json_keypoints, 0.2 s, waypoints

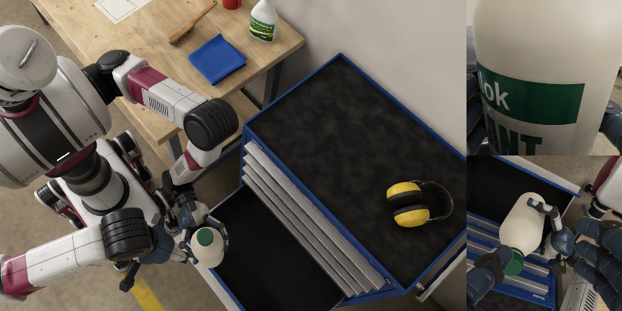R 535 61 1195, 1 13 -99, -87 -48 -7, 57, tips 0 -38 145, 23 36 146, 0 36 146, -23 36 146. L 566 149 990, 97 -24 -1, -24 -97 -1, 70, tips 0 44 144, 23 -43 147, 0 -43 147, -23 -43 147. Camera 751 72 2048, -31 27 -91, 64 77 1
{"right": {"points": [533.4, 44.7, 1313.5, 568.2, 79.1, 1197.4, 500.9, 42.3, 1191.8], "thumb": [0.0, -38.3, 144.9], "index": [23.0, 36.3, 146.1], "middle": [0.0, 36.3, 146.1], "ring": [-23.0, 36.3, 146.1]}, "left": {"points": [449.6, 178.6, 992.1, 555.0, 106.0, 990.1, 576.9, 192.8, 990.6], "thumb": [0.0, 44.1, 143.8], "index": [23.0, -43.3, 146.7], "middle": [0.0, -43.1, 146.7], "ring": [-23.0, -43.0, 146.5]}}

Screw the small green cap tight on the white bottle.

{"right": {"points": [543.4, 68.2, 1291.9, 576.1, 95.2, 1173.2, 511.5, 52.7, 1170.9], "thumb": [0.0, -38.5, 144.3], "index": [23.0, 36.6, 146.1], "middle": [0.0, 36.6, 146.1], "ring": [-23.0, 36.6, 146.1]}, "left": {"points": [450.3, 140.7, 972.9, 553.1, 68.4, 970.5, 576.0, 139.5, 970.7], "thumb": [0.0, 10.4, 136.5], "index": [23.0, -19.1, 142.7], "middle": [0.0, -19.0, 142.7], "ring": [-23.0, -18.8, 142.5]}}
